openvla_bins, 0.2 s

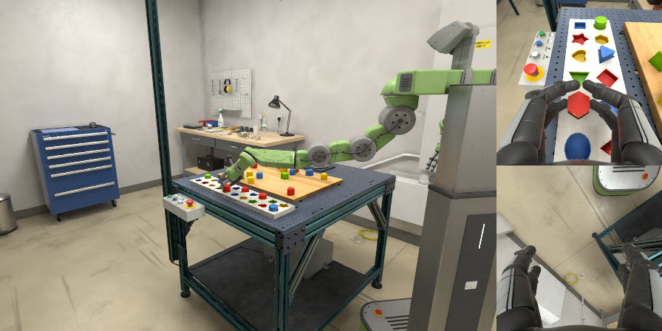R 1105 13 1609, 1 97 25, -99 4 -11, 126, tips 18 -74 147, 18 74 147, -18 74 147, -18 -74 147. L -118 90 1462, -49 51 70, 74 -18 65, 3, tips 18 12 143, 18 -7 141, -18 -24 147, -18 23 147. Base. Camera 523, -1 -97 -25

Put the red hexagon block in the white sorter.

128 128 128 128 128 128 255 128 128 128 128 128 128 128 128 128 128 128 128 128 133 129 128 128 128 25 128 132 129 128 121 131 128 121 130 128 135 130 128 128 128
